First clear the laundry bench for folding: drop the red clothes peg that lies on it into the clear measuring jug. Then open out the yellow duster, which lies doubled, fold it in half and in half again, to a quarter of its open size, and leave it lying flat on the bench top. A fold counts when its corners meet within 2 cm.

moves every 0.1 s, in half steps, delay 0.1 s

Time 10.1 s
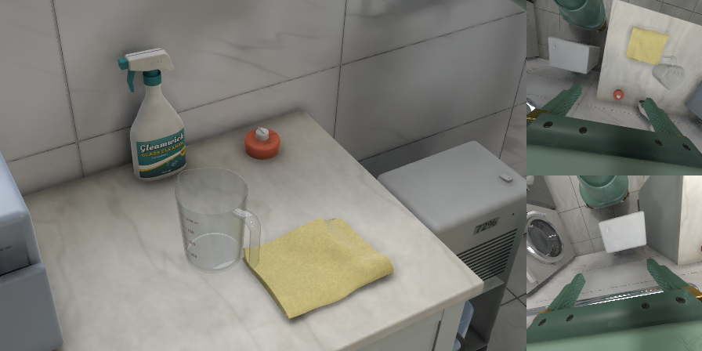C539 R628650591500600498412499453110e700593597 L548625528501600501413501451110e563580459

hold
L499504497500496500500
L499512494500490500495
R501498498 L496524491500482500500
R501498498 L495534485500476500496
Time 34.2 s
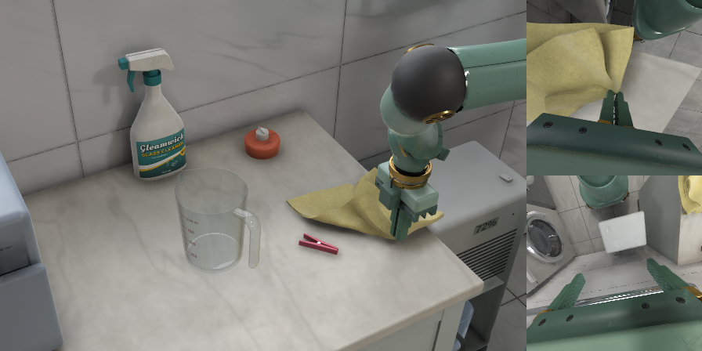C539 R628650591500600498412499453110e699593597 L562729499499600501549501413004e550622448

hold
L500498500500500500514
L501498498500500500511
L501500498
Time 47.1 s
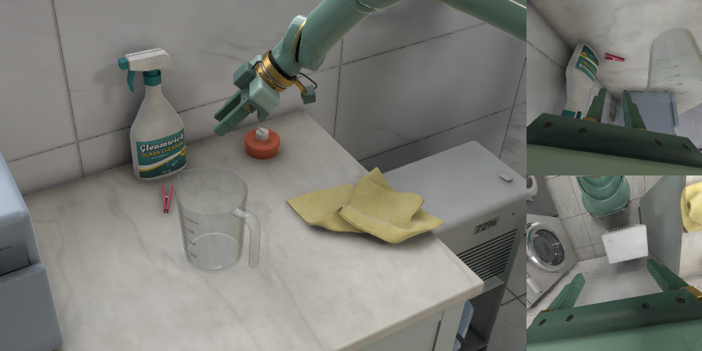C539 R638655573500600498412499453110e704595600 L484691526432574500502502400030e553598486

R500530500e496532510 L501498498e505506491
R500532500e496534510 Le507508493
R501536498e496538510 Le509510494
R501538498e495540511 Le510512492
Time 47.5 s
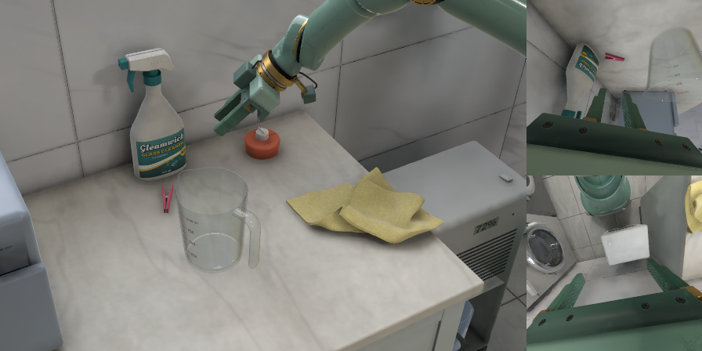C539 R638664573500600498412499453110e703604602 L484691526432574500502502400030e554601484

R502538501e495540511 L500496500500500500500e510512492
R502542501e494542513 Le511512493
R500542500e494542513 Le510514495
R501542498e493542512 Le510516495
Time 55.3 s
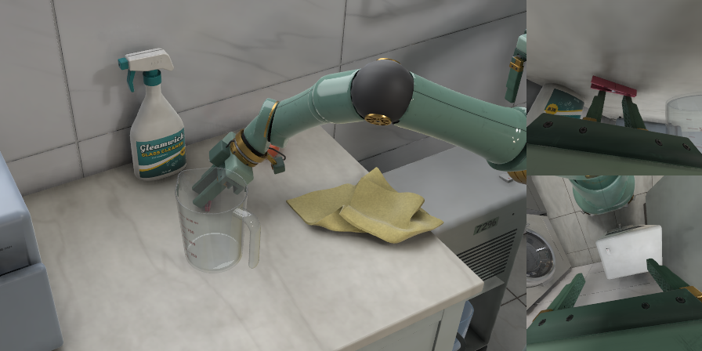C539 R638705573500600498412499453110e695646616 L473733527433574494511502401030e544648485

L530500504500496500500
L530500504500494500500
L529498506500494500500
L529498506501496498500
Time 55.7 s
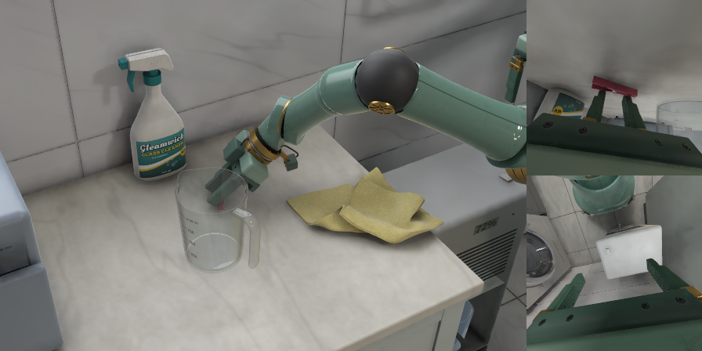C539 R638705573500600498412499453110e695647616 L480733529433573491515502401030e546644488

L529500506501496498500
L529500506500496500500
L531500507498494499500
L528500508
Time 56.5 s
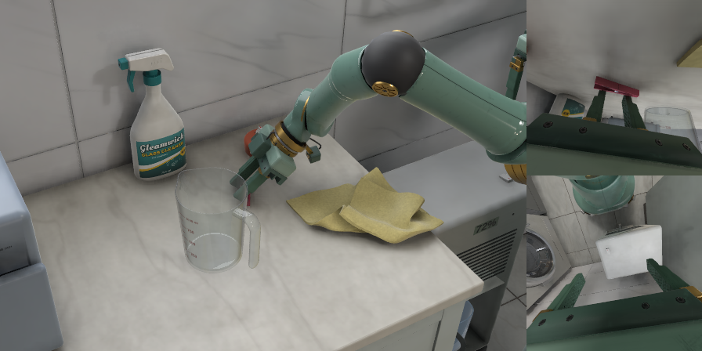C539 R638705573500600498412499453110e695646616 L491733532433573487521502402030e548641491

hold
hold
L496484500
L489468498
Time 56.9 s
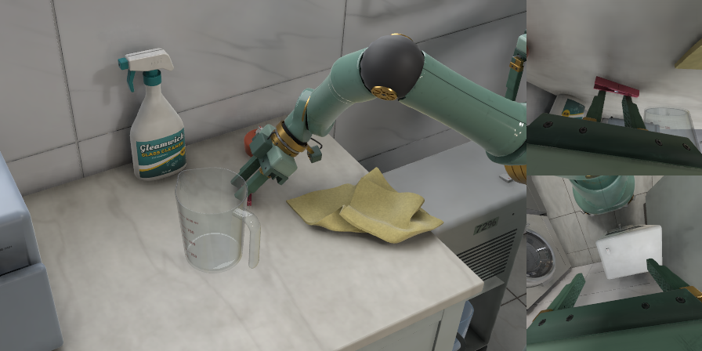C539 R638705573500600498412499453110e695647616 L490732532434574487520502402030e548640490

L492462498499506494500
L497464498495512490500
L500470500491516488500
L503476502491520485500
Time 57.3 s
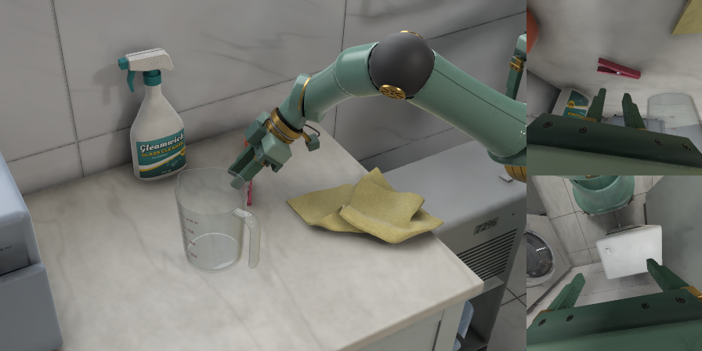C539 R638705573500600498412499453110e695647616 L489725532438577490513497401030e550637486

L508480502490524482500
L509482501490524482500
L509484501489522484500
L508486502489522484500
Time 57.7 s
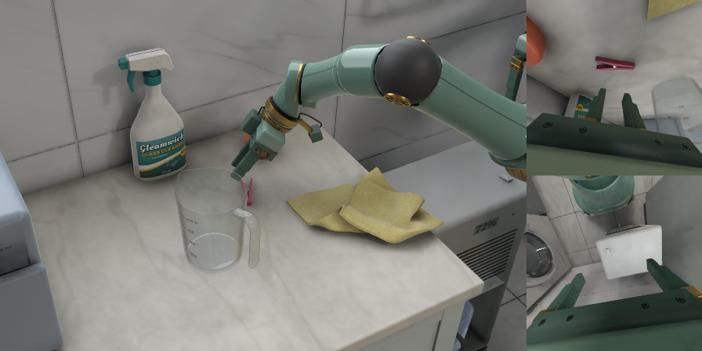C539 R638705573500600498412499453110e695647616 L492721532447584494494489401030e551637481

L508488502487522483500
L509490501488524481500
L508492498490524482500
L508494498491522485500
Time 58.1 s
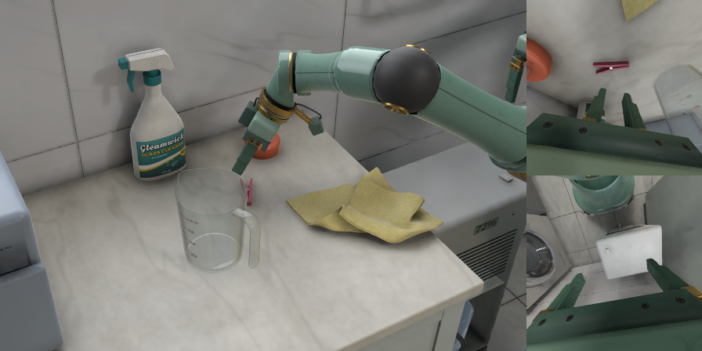C539 R638705573500600498412499453110e695647616 L494719532458591495474483405030e550640478

L507498500489522484500
L507500500490524482500
L506500499492526486500
L504498500497528489500
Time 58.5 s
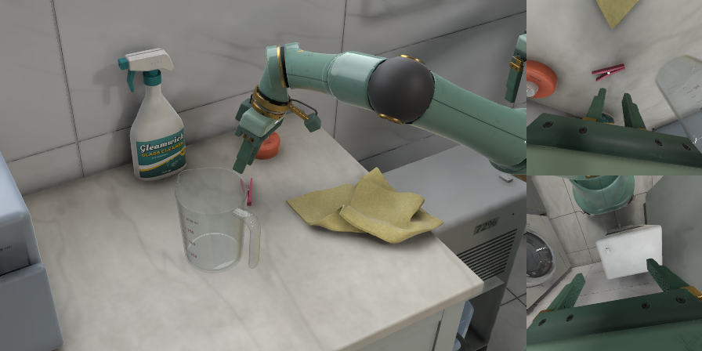C539 R638705573500600498412499453110e695647616 L495718531468595495455480413030e548643476

L504500500497528489500
L504500500496528491500
L504500500496528491500
L504500500497528489500
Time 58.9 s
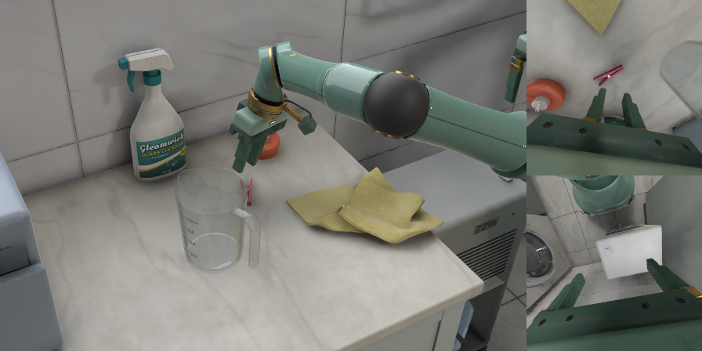C539 R638705573500600498412499453110e695647616 L496718531475597499436483425030e547647473

L504500500497528489500
L504502498496528491500
L504502498496528491500
L504502500497528489500
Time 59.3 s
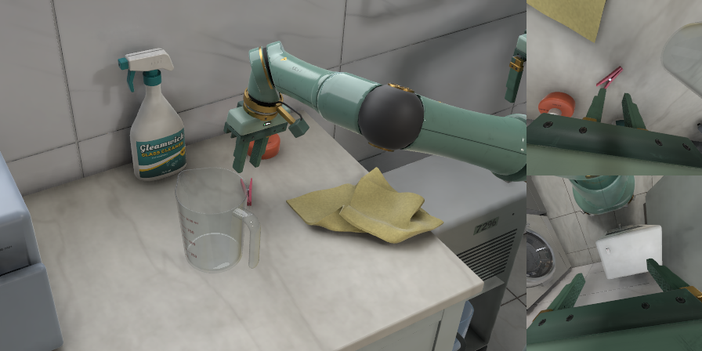C539 R638705573500600498412499453110e695647616 L497718530483599502420487441030e545651472

L504504500497528489500
L504506498496528491500
L504506498496528491500
L506506499497528489500
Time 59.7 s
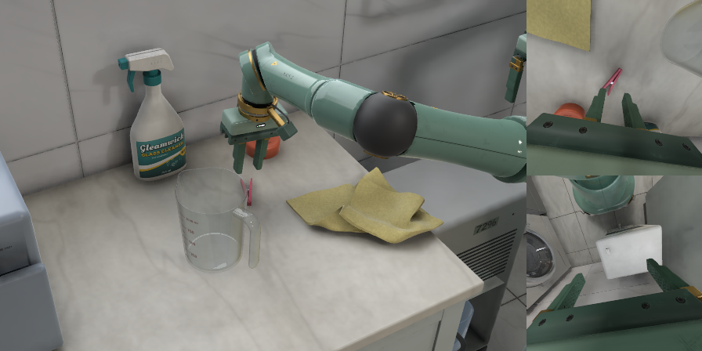C539 R638705573500600498412499453110e695647616 L498719530491600502408493460030e544654473

L506506499497528489500
L504506498497528489500
L504506498498522492500
L504506498499516494500
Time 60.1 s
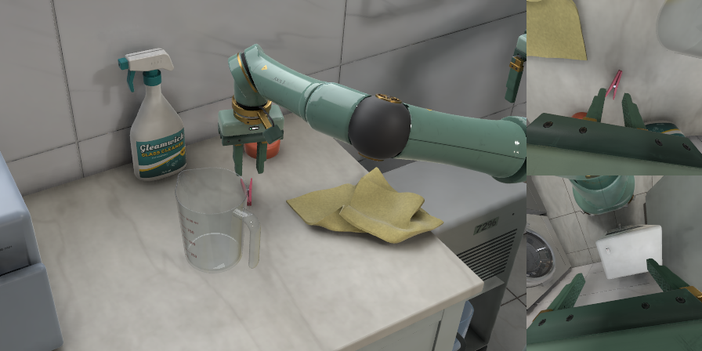C539 R638705573500600498412499453110e695647616 L498721529500600501402500480030e542657475

hold
hold
hold
L500508500500502500500
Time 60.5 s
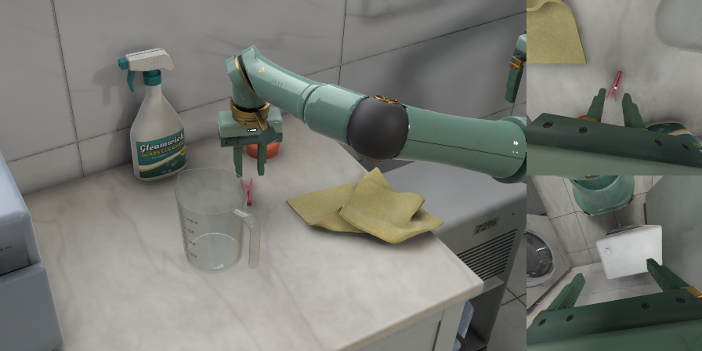C539 R638705573500600498412499453110e695647616 L499721528501600501401501483030e542657475

L497518501500506500500
L497526501500508500500
L499534502500508500503
L500538500500506500500
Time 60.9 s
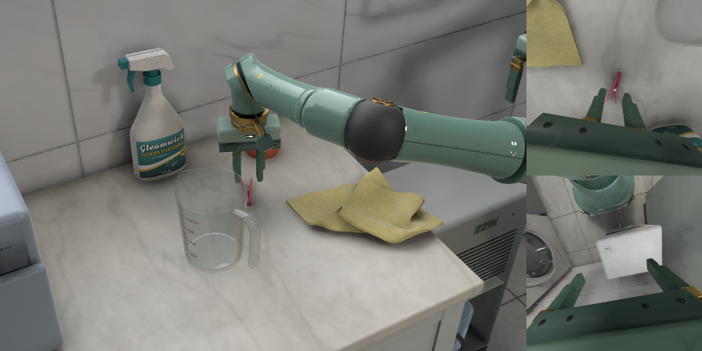C539 R638705573500600498412499453110e695647616 L498727529501600501401501488033e541659476

L498536499500504500496
L500528500
L500518500499502502497
L501508498
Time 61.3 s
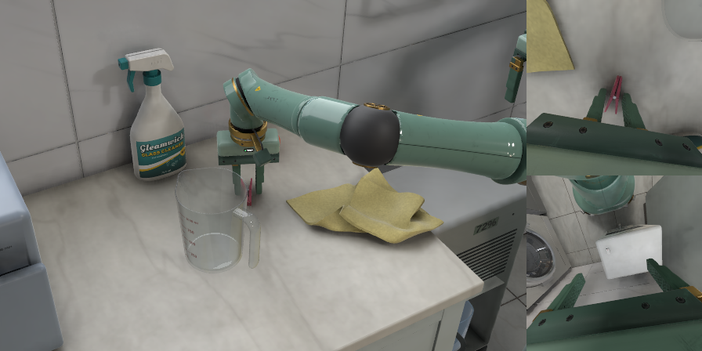C539 R638705573500600498412499453110e695647616 L498734529501600500400501491026e540662477

L501502498502500501500
hold
hold
hold
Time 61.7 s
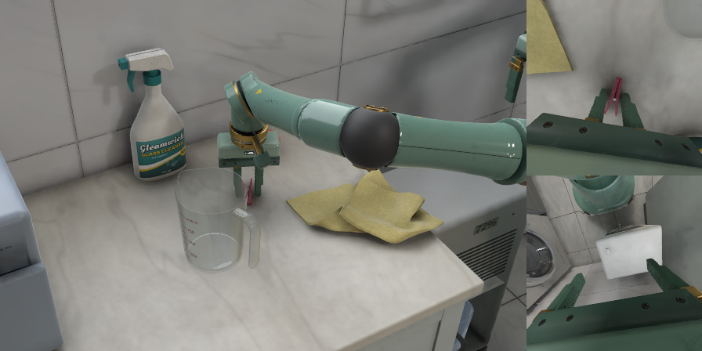C539 R638705573500600498412499453110e695647616 L498734529501600501400501491026e540662476

hold
L500498500500500500497
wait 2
L501498498500500500497
hold
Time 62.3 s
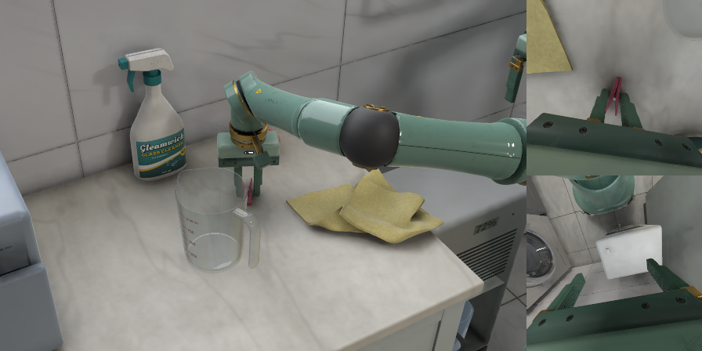C539 R638705573500600498412499453110e695647616 L498734529501600500400501491020e540662476

L503500499500500500497
hold
L500500500500500500497
hold
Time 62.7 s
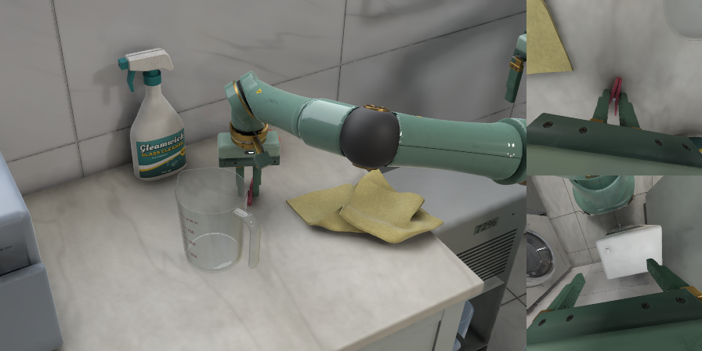C539 R638705573500600498412499453110e695647616 L498734529501600500400501491017e540662476

hold
L501498498500500500496
L501498498500500500509
hold
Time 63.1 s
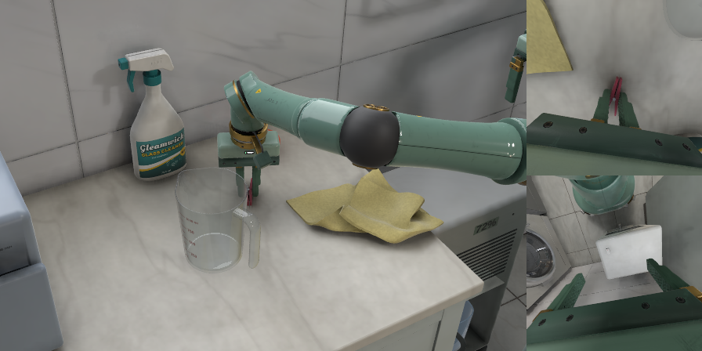C539 R638705573500600498412499453110e695647616 L498734529501600500400501491016e540662476

hold
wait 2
L500492500
L500486500
L503478499
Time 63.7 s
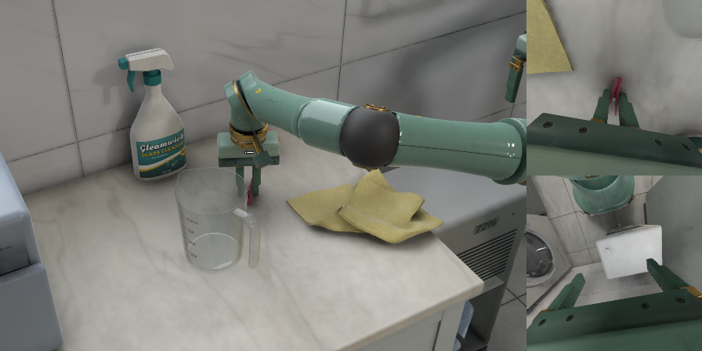C539 R638705573500600498412499453110e695647616 L498733529501600500400501491017e540662476

L503472499
L500468500
L500468500
L500474500
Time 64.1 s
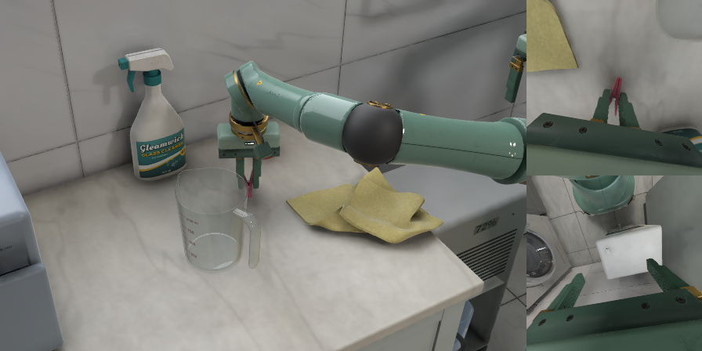C539 R638705573500600498412499453110e695647616 L498727529501600501400501491017e541659476

L501482498
L501490498
hold
hold
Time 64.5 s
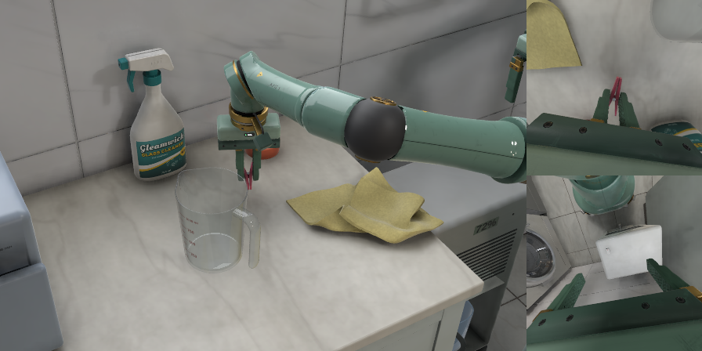C539 R638705573500600498412499453110e695647616 L498724529501600500400501491017e541658476

L500486500500498500500
L501470498500496500500
L502452497500496500500
L500442496500494500500
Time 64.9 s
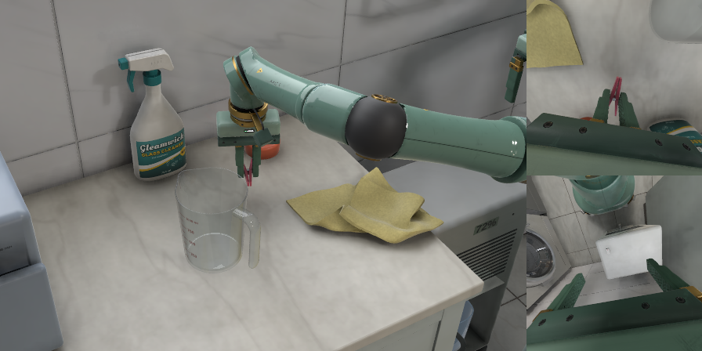C539 R638705573500600498412499453110e695647616 L498720528501600500401501489017e542656476

L501440494500494500500
L501442491500494500500
L500446488498492499500
L501450487498492499500
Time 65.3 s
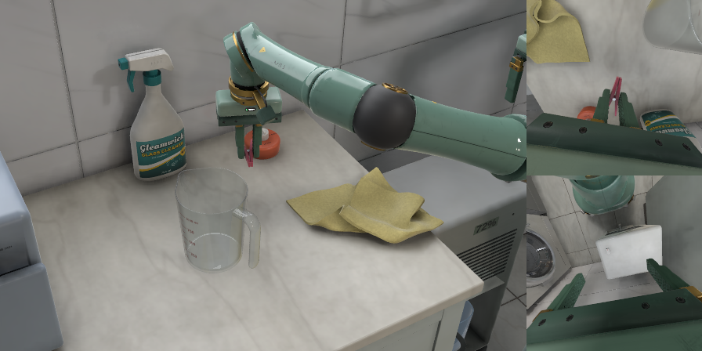C539 R638705573500600498412499453110e695647616 L498707527501600501401501484017e545650475

L501450487500492500500
L499452483500490500500
L493454477500486500500
L486454470500484500500
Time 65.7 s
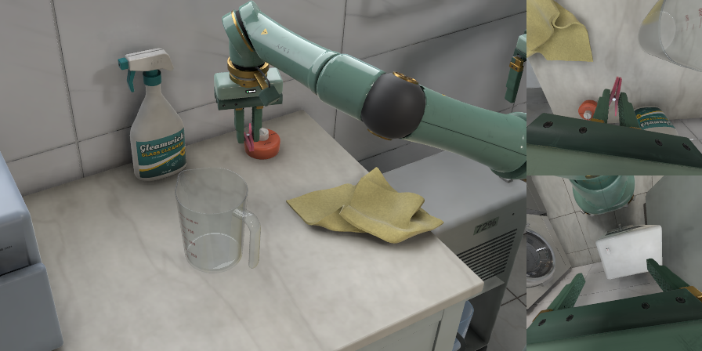C539 R638705573500600498412499453110e695647616 L498698525501600501402501478017e547647475

L481456462500482500500
L480460457498482499500
L477470453500482500500e500504493
L477482450499482502500e495516485
